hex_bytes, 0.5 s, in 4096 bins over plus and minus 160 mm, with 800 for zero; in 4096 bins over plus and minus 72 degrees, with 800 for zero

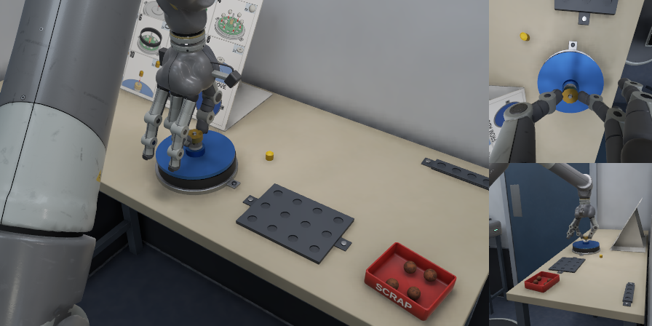R -97 610 884, 0 100 0, -56 0 -83, 25, tips 0 -26 175, 30 94 176, 0 23 177, -30 95 176. Camera 701, 0 61 79, 100 0 0

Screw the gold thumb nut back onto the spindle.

7FF80183E801800839EED800800800800800800800800800800800800
